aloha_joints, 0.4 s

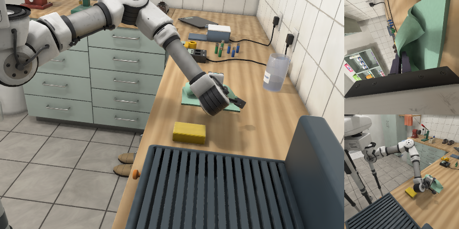R joints -10 107 123 101 134 109 -44, 824 -112 922, 71 66 -24, -18 -17 -97, 5. Torso joints 604. Camera 102 -737 1361, 57 64 -51, 78 -63 7
[-0.182, 1.868, 2.139, 1.767, 2.340, 1.900, -0.770, 0.04, 0.604]

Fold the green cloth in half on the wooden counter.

[-0.239, 1.855, 2.069, 1.766, 2.270, 1.812, -0.732, 0.00, 0.604]
